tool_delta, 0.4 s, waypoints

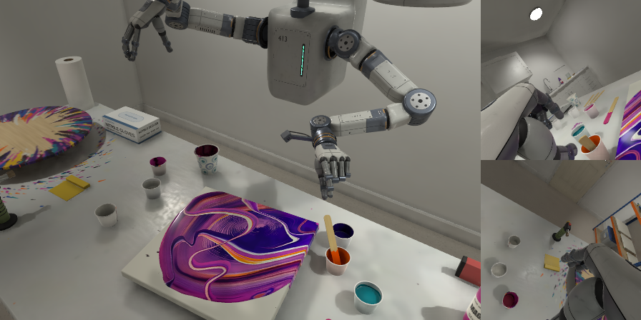R -262 276 989, 0 100 0, -79 0 -61, 96, tips 15 -12 123, 21 106 124, 4 106 125, -13 107 122, -28 104 102. L 202 535 657, -1 71 -70, 1 70 71, 25, tips 15 -19 125, 15 -74 125, 6 -44 74, -10 -40 66, -21 -39 60. Camera 683, -1 55 83, 100 2 0

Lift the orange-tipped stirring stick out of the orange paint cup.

R500500500500500500500 L499504506500500500499t500500500i500500500m500500500r500500500l500500500
